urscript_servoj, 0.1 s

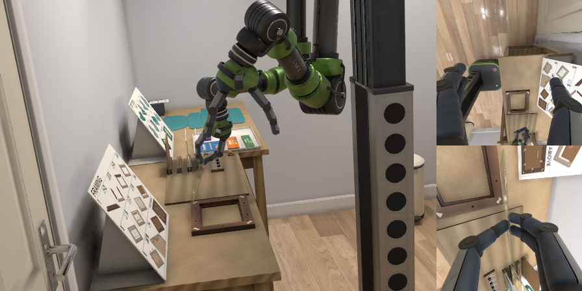R joints -28 -4 99 4 -105 28, 449 -55 959, 50 -1 -87, 87 1 50, 0, tips 0 -7 144, 12 6 146, -12 6 146. L joints 54 6 129 37 -108 138, 359 496 1192, 2 2 -100, 99 -14 2, 126, tips 0 75 145, 12 -74 147, -12 -74 147. Torso joints 827. Base. Camera 447 1669 1502, -3 -96 -28, -99 6 -11
servoj([-0.4846, -0.0634, 1.7313, 0.0766, -1.8256, 0.4955]) # right
rq_move(255) # right
set_thumb([0.000, -0.007, 0.144]) # right
set_index([0.012, 0.006, 0.146]) # right
set_middle([-0.012, 0.006, 0.146]) # right
servoj([0.9461, 0.1022, 2.2509, 0.6457, -1.8795, 2.4003]) # left
rq_move(0) # left
set_thumb([0.000, 0.075, 0.145]) # left
set_index([0.012, -0.074, 0.147]) # left
set_middle([-0.012, -0.074, 0.147]) # left
set_torso([0.827])
set_base([0.000, 0.000, 0.0000])

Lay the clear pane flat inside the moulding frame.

servoj([-0.6176, -0.0302, 1.6880, 0.0990, -1.7961, 0.6231]) # right
set_thumb([0.000, 0.005, 0.138]) # right
set_index([0.012, -0.003, 0.141]) # right
set_middle([-0.012, -0.006, 0.140]) # right
set_base([0.000, 0.000, 0.0002])
